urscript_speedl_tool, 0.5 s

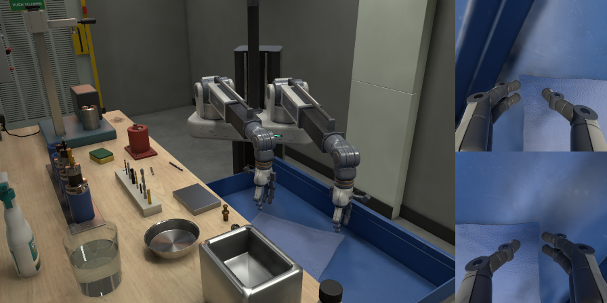R 107 753 1219, 0 100 -1, 53 1 85, 34, tips 0 -26 146, 12 25 147, -12 25 147. L 348 752 1069, 0 100 -1, -53 0 -85, 34, tips 0 26 145, 12 -25 146, -12 -25 146. Camera 1563, -1 41 91, 100 3 0

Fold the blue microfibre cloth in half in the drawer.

speedl(in_tool([0.002, -0.005, 0.028, 0.00, 0.00, -0.02]), a=5) # right
rq_move(186) # right
set_thumb([0.000, 0.000, 0.000]) # right
set_index([0.000, 0.000, 0.000]) # right
set_middle([0.000, 0.000, 0.000]) # right
speedl(in_tool([-0.005, 0.000, 0.029, 0.00, 0.00, -0.02]), a=5) # left
rq_move(187) # left
set_thumb([0.000, 0.000, 0.000]) # left
set_index([0.000, 0.000, 0.000]) # left
set_middle([0.000, 0.000, 0.000]) # left
